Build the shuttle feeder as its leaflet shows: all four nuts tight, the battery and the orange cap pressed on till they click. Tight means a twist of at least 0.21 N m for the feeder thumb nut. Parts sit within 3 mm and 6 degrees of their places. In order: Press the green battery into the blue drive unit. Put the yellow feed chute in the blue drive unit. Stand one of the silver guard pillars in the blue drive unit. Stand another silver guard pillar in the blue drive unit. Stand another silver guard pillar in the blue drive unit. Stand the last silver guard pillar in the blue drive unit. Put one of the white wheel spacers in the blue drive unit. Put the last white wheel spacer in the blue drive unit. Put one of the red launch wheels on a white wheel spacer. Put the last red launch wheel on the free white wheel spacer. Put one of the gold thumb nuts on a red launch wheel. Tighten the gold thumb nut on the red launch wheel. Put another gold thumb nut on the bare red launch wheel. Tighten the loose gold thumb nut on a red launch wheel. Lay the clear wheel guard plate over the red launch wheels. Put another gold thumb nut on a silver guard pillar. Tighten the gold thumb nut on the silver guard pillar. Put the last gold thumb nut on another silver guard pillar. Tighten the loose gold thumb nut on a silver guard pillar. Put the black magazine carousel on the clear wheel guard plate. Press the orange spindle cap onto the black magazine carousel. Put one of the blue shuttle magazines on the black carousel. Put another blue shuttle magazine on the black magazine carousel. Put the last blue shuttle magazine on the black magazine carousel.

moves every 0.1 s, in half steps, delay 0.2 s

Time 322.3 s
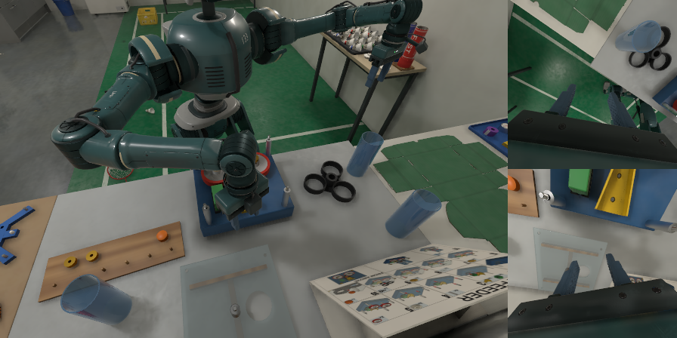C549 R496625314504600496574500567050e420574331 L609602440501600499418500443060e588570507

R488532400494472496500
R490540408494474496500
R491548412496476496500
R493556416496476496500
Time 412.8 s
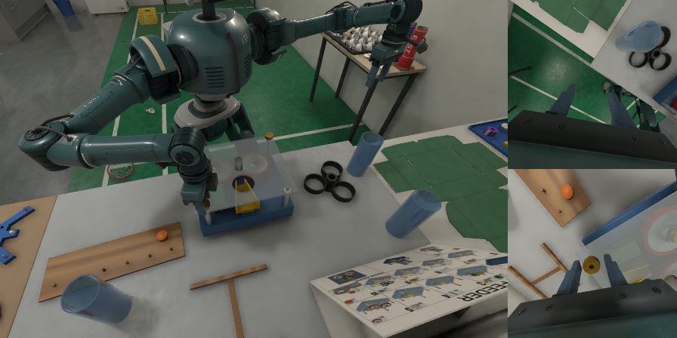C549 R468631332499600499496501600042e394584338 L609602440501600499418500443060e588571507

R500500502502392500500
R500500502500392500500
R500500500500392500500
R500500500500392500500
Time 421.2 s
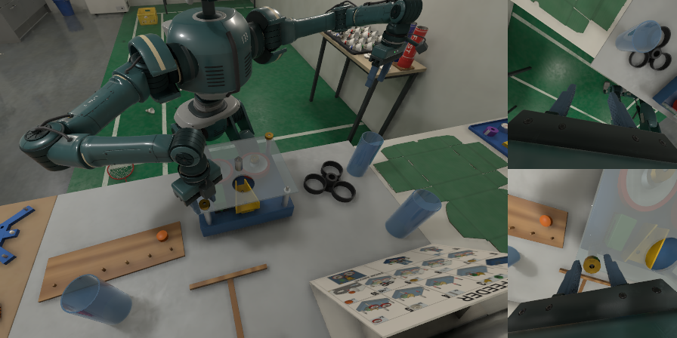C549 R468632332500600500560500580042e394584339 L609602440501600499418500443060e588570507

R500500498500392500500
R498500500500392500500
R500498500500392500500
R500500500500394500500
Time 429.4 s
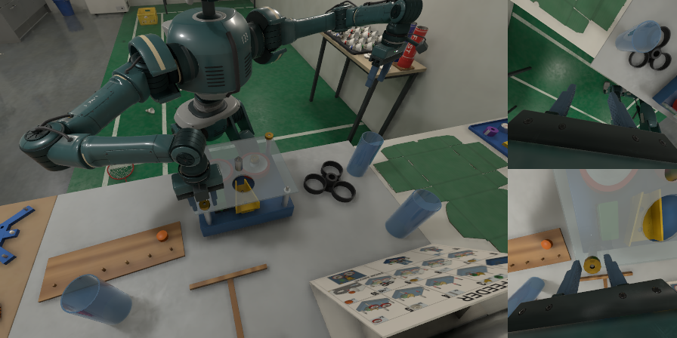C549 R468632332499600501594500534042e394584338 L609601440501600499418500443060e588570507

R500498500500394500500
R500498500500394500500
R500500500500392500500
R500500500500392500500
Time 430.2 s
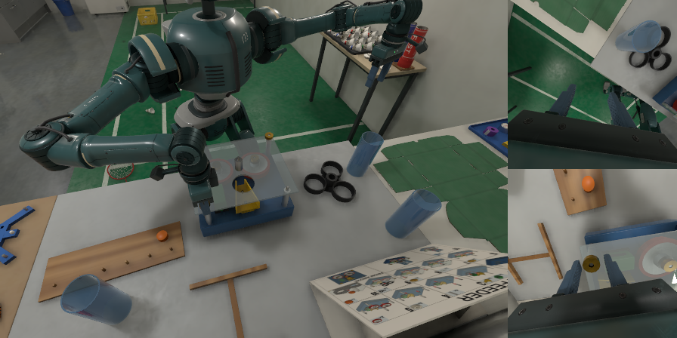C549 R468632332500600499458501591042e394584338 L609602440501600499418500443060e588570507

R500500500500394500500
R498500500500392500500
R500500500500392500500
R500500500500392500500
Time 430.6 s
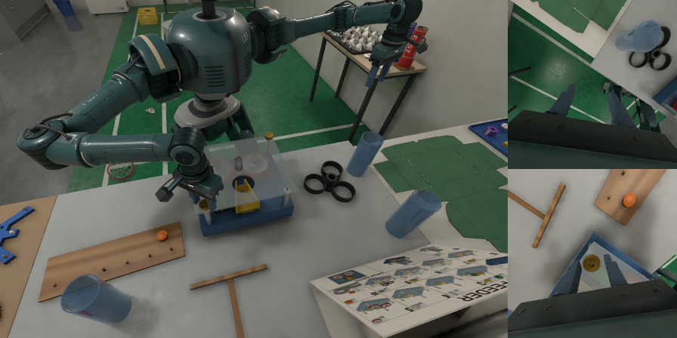C549 R469632332500600499407501536042e394583339 L609602440501600499418500443060e588570507

R500500500500392500500
R500500500500392502500
R500500500500392502500
R500502500500396500500e498494500
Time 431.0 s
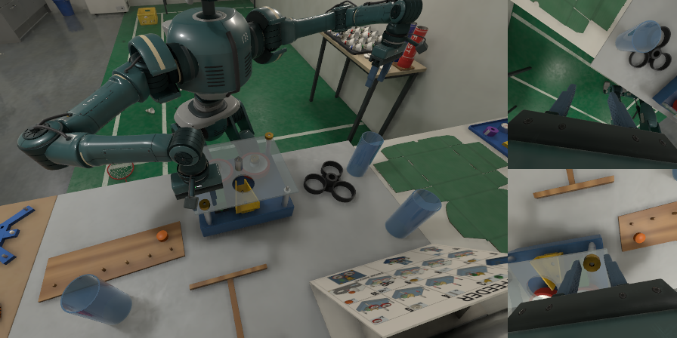C549 R468632332501600499409501459042e393584339 L609602440501600499418500443060e588570507

R498502500500416500500
R500498500500436500500
R500498500500460500500
R500500500500480500500
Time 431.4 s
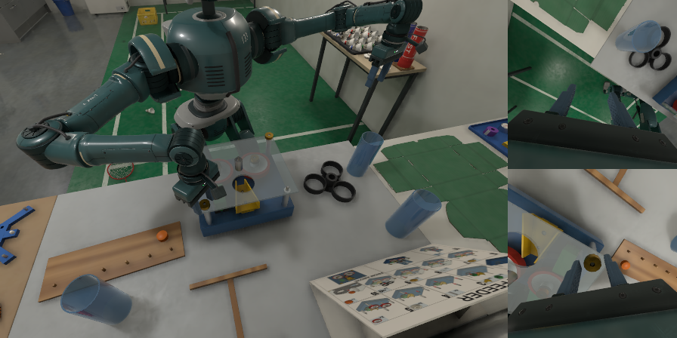C549 R468632332501600500449500414042e393583339 L609602440501600499418500443060e588570507

R500500500500492500500
hold
hold
R500500500500500500493
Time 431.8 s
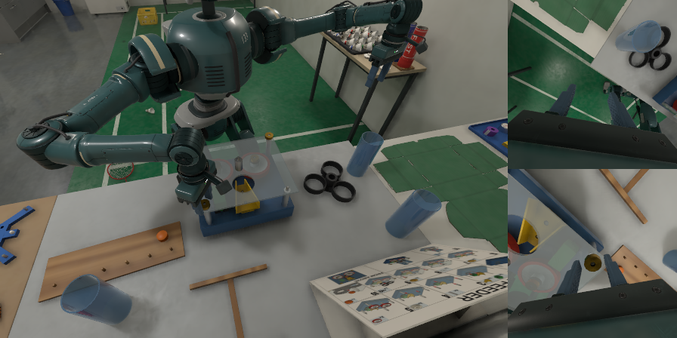C549 R468632332501600500468500405042e393583339 L609602440501600499418500443060e588570507

hold
R500500500500500500493
R500500500500500500493
R500500500500500500493
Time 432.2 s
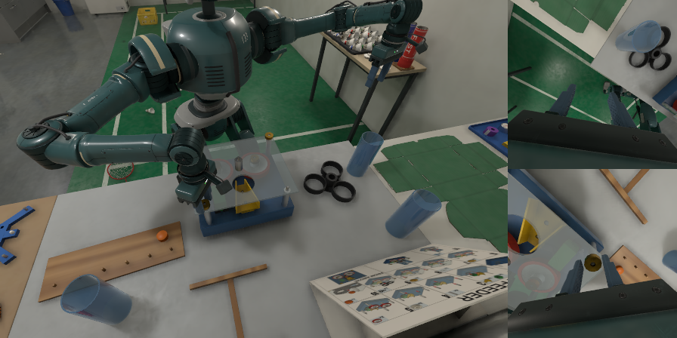C549 R468632332501600500468500405032e393583339 L609602440501600499418500443060e588570507

hold
hold
R500500502500500500493
R500500502500500500504
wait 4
R500500502500526500500
R500500502500556500500
R500500502500582500500
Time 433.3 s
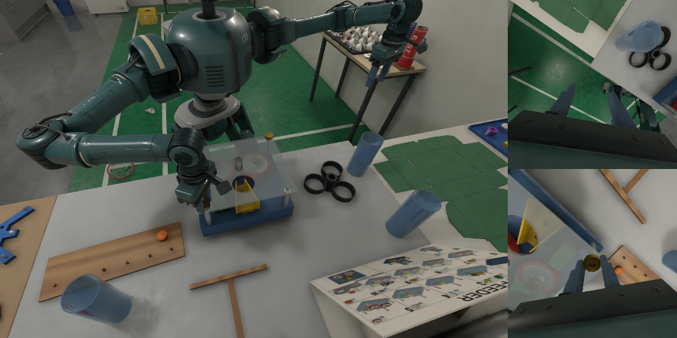C549 R468632332501600500468500405029e393583339 L609602440501600499418500443060e588570507

R500500502500600500500
R500500500500608500500
R500500500500610500500e500496500
R500500500500610500500e498494500
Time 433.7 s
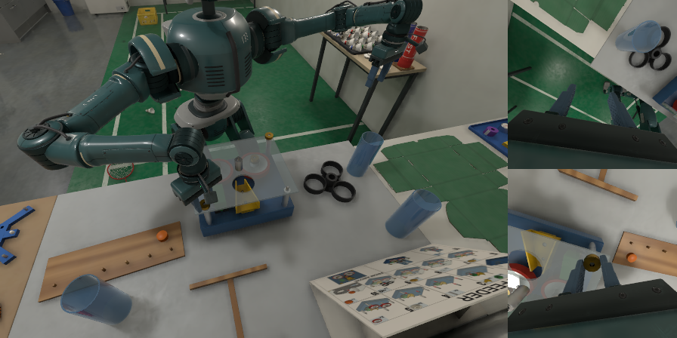C549 R468632332501600500424500435029e393584339 L609602440501600499418500443060e588570507

R500500500500610500500
R500500500500610500500
R498500500500608500500
R498500500500608500500
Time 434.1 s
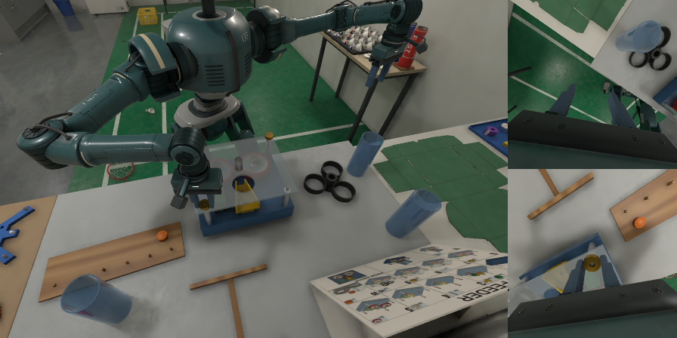C549 R469632332500600499400500509029e394583339 L609602440501600499418500443060e588570508

R496500500500610500500
R496500502500610500500
R496500502500610500500e498496500
R496500502500610500500e498494500
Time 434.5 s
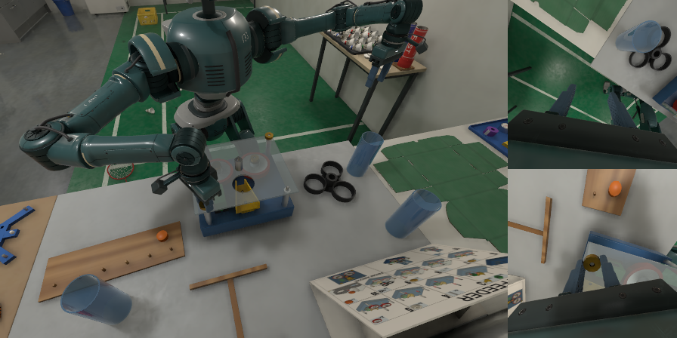C549 R469632331500600499436500577029e394584338 L609602440501600499418500443060e588570508

R496500502500610500500e498498500
R496500502502610500500
R496500504502608502500
R498500502500610502500
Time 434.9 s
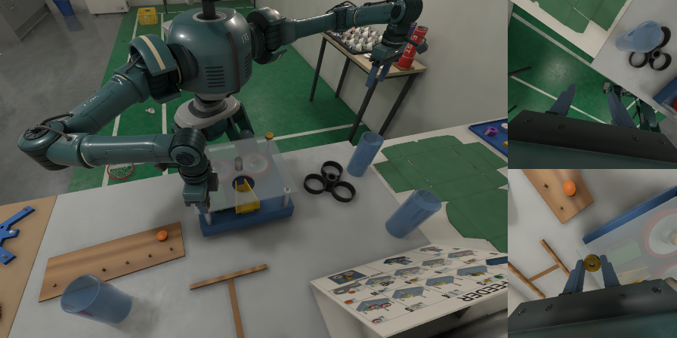C549 R469632331500600499511501599029e394583338 L609602440501600499418500443060e588571507

R500500502500610500504
R498500502500608500500
R498500502500608500500
R500500502500610500500e500494500
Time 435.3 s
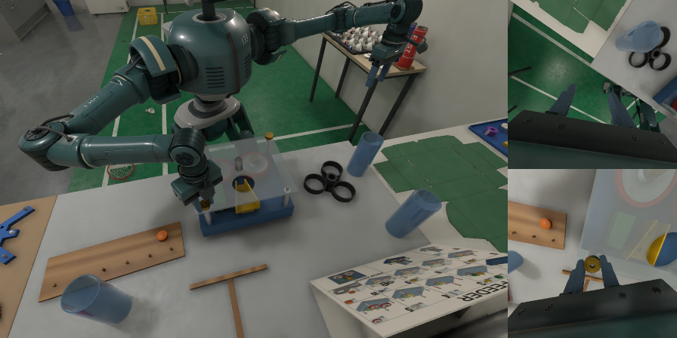C549 R468632332499600500578500562027e394584338 L609601440501600499418500443060e588571507

R500500502500610500500
R500502502500610500500
R500502502500610500500
R498502502502608500500
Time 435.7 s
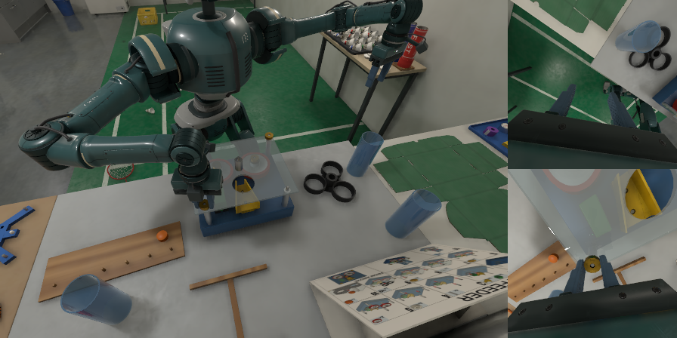C549 R468632332500600500599500488027e394584338 L609601440501600499418500443060e588570507

R498502502502606500500
R498502502500592500500
R498500502500572500500
R498500502500550500500
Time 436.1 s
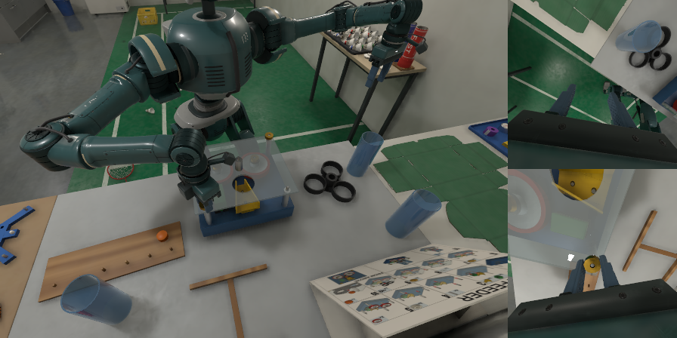C549 R469632332500600500562500422027e394585339 L609602440501600499418500443060e588570507

R498500502500530500500
R498500502500514500500
hold
hold
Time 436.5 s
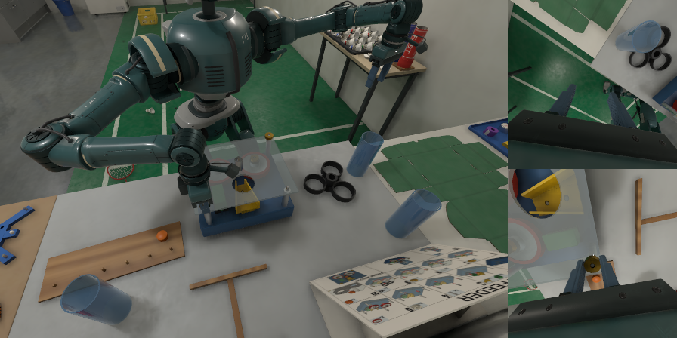C549 R469632332500600500527500404027e394585339 L609602440501600499418500443060e588570507

R498500502500500500515
hold
hold
hold
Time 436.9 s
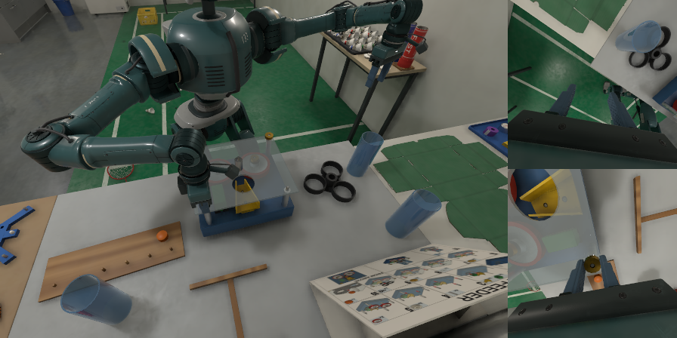C549 R469632332500600500525500403027e394585339 L609602440501600499418500443060e588570507

R500500500500492500500
R500500500500456500500e496492500
R498500500500416500500
R498500500500396500500
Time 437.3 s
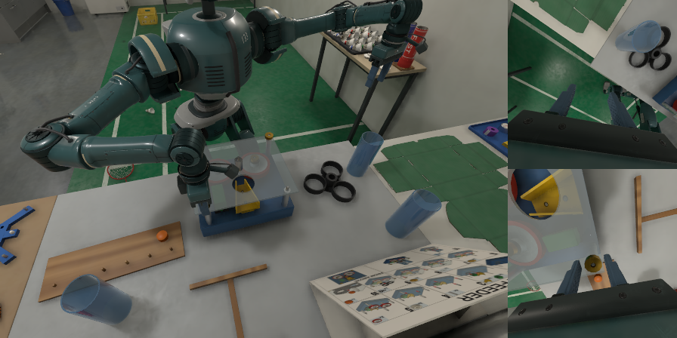C549 R468632332500600500527500404042e394585339 L609602440501600499418500443060e588570507

R500500500500392500500
R502500500500392500500
R502500500500392500500
R500500500500392500500
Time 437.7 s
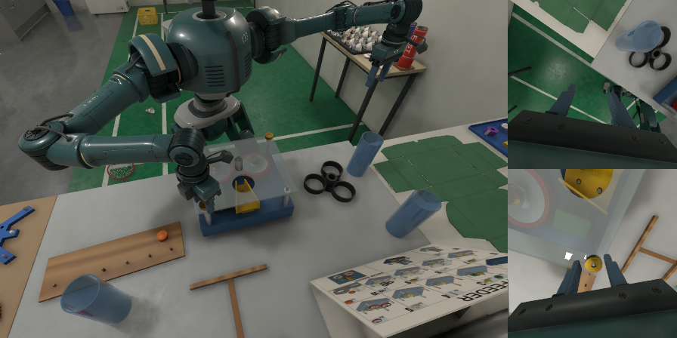C549 R468632332500600501575500434042e393584339 L609602440501600499418500443060e588570507

R498500498500390500500
R498500500500392500500e500494500
R500500500500392500500e500494500
R502500500500392500500e500496498
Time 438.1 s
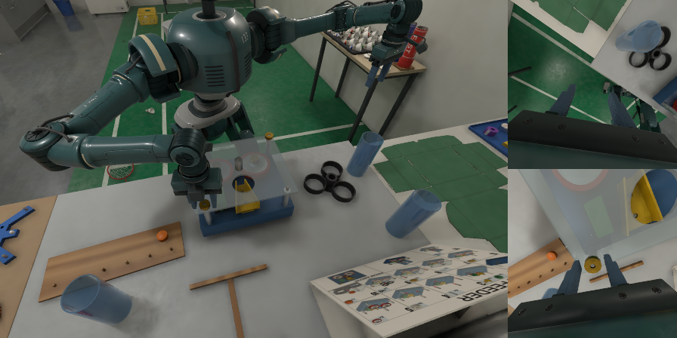C549 R468632332500600501600500506042e394585339 L609602440501600499418500443060e588570507

R500502500500392500500
R500500500500392500500
R500498500500392500500
R500500500500392500500
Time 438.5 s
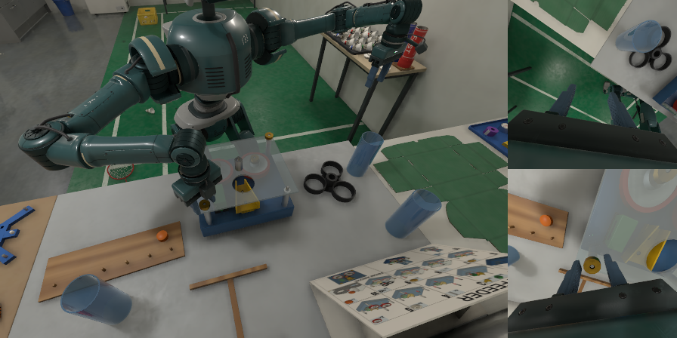C549 R468632332499600500559500581042e394584338 L609602440501600499418500443060e588571507

R500500500500392500500
R500500500500392500500
R500500500500392500500e500494500
R500500500500392500500e500492500
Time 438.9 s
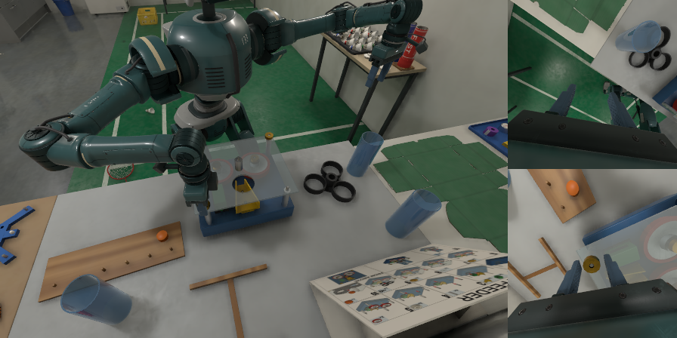C549 R468632332499600500484500599042e394584338 L609602440501600499418500443060e588571507

R500500500500390500500
R500500500500392500500
R500500500500392500500
R500500500500392500500
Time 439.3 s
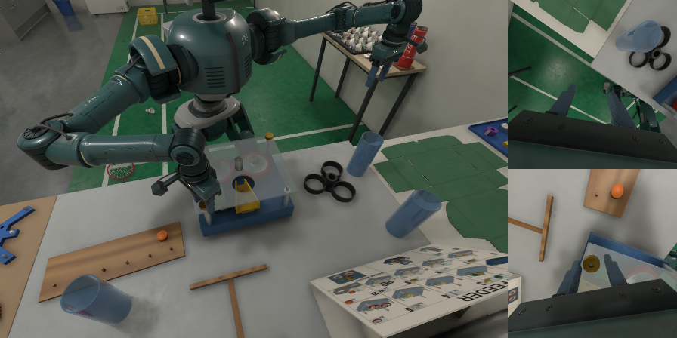C549 R468632332500600499419500559042e394583338 L609602440501600499418500443060e588571507

R500500500500392500500
R500500500500392500500
R500500500500392500500
R500500500500390500500e500494500
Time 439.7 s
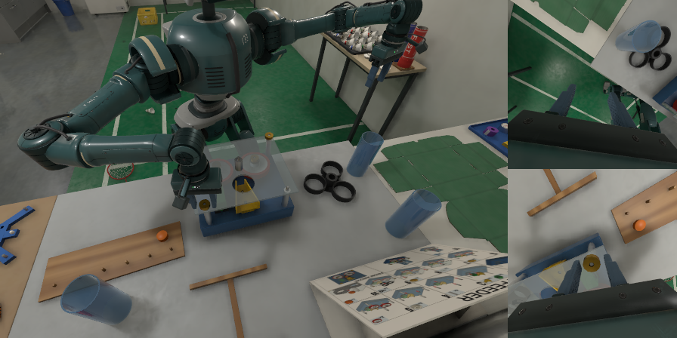C549 R468632332500600499400500494042e393584339 L609602440501600499418500443060e588571507

R500502500500394500500e500492500
R500500498500414500500
R498500498500436502500
R498500500500460502500
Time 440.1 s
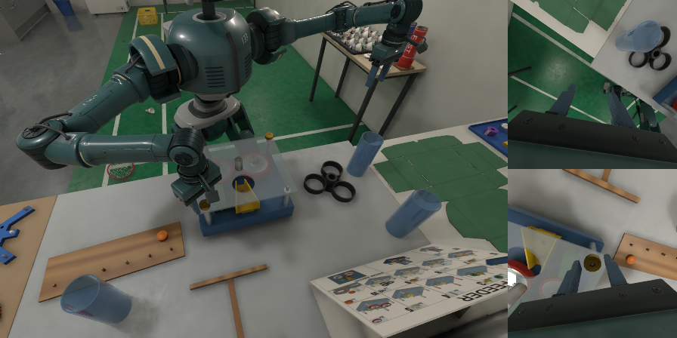C549 R468632332501600500434500425042e393583339 L609601440501600499418500443060e588571507

R500500500500478500500
hold
R500500500
hold
